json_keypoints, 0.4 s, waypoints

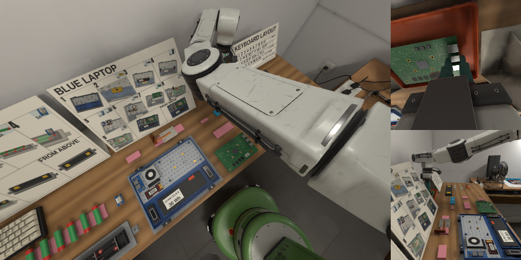R 872 -256 47, 0 0 -100, 0 -100 0, 18. Base. Head -35 68. Camera 489 162 568, 31 -22 -93, -57 -82 0
{"arm": {"points": [872.0, -255.2, 167.4, 871.8, -236.4, 47.3, 872.0, -274.8, 47.5]}, "base": [0.0, 0.0, 0.000], "head": [-0.610, 1.185]}

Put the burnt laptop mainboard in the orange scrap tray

{"arm": {"points": [871.7, -255.4, 141.3, 871.7, -245.5, 21.3, 871.8, -265.7, 21.3]}, "base": [0.2, 0.0, 0.000]}
